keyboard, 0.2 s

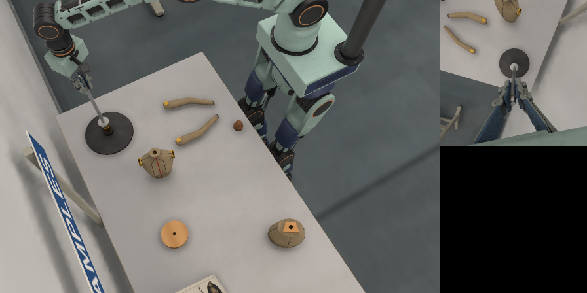R -396 1027 677, 1 100 0, -47 1 -88, 10. Base. Camera 1344, 1 91 42, 100 -1 0

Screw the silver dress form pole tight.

> e17 x10
